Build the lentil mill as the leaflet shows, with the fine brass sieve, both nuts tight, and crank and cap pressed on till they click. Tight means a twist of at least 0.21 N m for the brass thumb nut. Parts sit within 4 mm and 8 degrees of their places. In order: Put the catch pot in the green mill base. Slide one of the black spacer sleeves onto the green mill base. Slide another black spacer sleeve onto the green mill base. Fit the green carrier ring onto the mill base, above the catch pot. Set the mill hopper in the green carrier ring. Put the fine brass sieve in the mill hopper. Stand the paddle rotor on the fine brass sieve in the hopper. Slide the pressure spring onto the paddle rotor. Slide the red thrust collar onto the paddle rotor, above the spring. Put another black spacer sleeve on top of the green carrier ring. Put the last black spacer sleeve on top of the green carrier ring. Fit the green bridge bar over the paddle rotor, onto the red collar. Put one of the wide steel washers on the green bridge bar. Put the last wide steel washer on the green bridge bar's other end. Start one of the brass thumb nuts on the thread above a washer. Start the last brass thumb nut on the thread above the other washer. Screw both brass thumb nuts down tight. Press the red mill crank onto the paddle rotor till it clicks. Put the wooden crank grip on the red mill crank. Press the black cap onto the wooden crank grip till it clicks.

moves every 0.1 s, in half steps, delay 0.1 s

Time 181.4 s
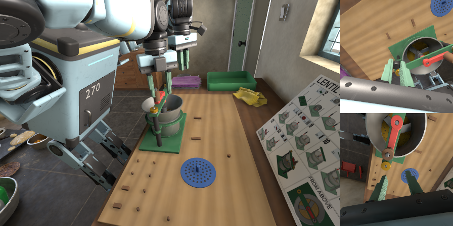C532 R492553361500600499594500533052e453490298 L512547408500600500423500436017e499509483

R523486430498500499540e471504467 L439490428
R507494439498500499537 L437500423498500499500
R494498429 L433510422
R483500415 L435516422
R479500407 L441518429e492494432
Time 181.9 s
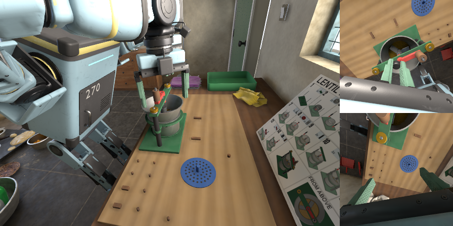C532 R495550342500600499594500533110e444493287 L496547389501600500423500436017e500506466

R479500415 L452518440
R483500436 L465512457498500499500
R488500458 L477510474
R495500482500500500500 L489504488
R499500496
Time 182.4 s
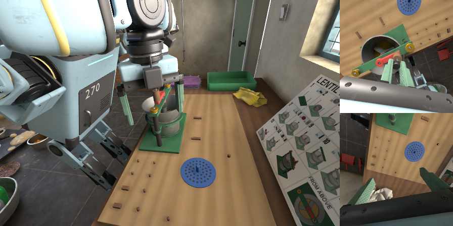C532 R491550324500600499594500533110e431498276 L485550376501600499423500436017e498505452

hold
hold
L501502498
L503506499
L503510499
L502512501
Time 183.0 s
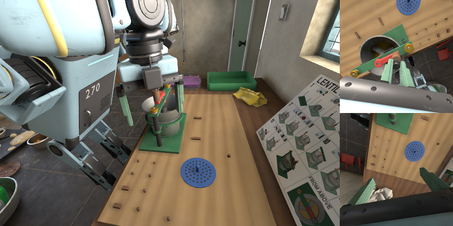C532 R491550324500600499594500533110e430499275 L485551376501600499423500436017e498506452

L500512500
L500510500499500497500
L500510500
L500510500500500500500
L500512500
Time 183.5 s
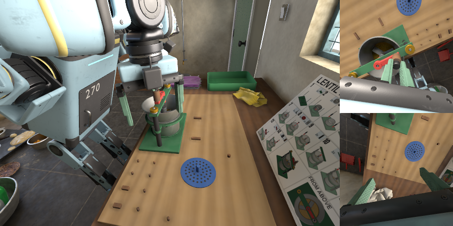C532 R491550324500600499594500533110e430499275 L485554376502600499423501436017e498507452

L500512500
L500514500
hold
L502500501500500500500
hold
hold
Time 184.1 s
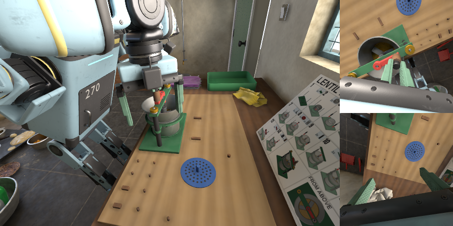C532 R491550324500600499594500533110e431499275 L485554376501600499423500436017e498508452

hold
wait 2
L498502499
L496500501
hold
L498500499500500500515
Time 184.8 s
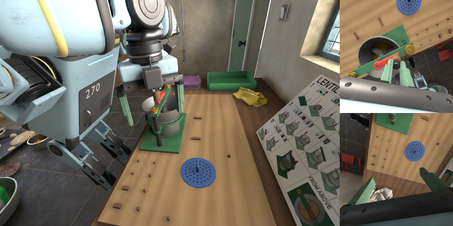C532 R491550324500600499594500533110e431499275 L485554376502600499423501436017e498508452

L500502500499500502513
hold
L500500500500500500500
L498496499
L500488500
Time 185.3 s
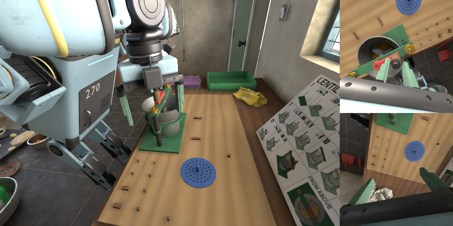C532 R491550324500600499594500533110e430499275 L485554376501600499423500436030e498508452

L501476503
L502466513
L504462527
L507466542
L511472556500500500540
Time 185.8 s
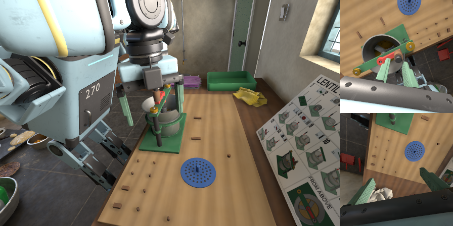C532 R491550324500600499594500533110e430499275 L485548379502600499423500436030e498505454

L515480576500500500540
L517488590500500500540
L515496589502500501540e500502586
L513498578502500501540
L509498556502500501536
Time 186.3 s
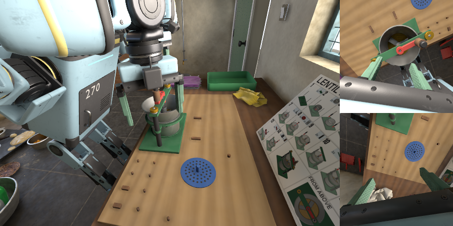C532 R491550324500600499594500533110e430499275 L489543399502600499423500436074e499504474

L507500536
L505500518
hold
L500500500500500500500
hold
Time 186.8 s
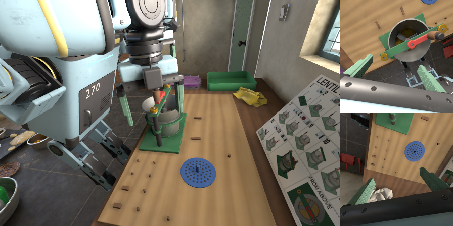C532 R491550324500600499594500533110e430499275 L491543408502600499423501436110e498505483

hold
hold
hold
hold
hold
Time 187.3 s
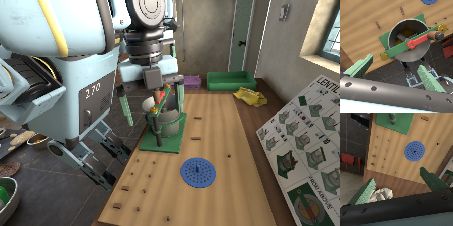C532 R491550324500600499594500533110e430499275 L491543408502600499423501436110e499505483

hold
hold
hold
hold
hold
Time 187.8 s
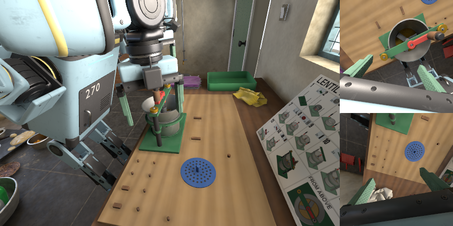C532 R491550324500600499594500533110e430499275 L491543408502600499423501436110e499505483

done
